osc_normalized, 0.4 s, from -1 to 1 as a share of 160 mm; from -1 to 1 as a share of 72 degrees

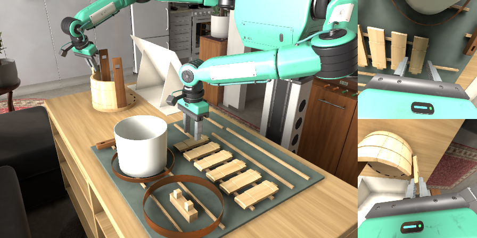R 620 -559 155, -38 -14 -91, 28 -96 3, 10. L 585 53 65, 0 0 -100, -15 -99 0, 51. Base. Camera 1166 651 541, -59 -67 -45, -75 66 0

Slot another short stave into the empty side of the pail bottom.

[-0.006, 0.014, -0.011, 0.000, 0.000, 0.000, 0.99, 0.000, 0.000, 0.000, 0.000, 0.000, 0.000, 0.07, 0.000, 0.000, 0.000]
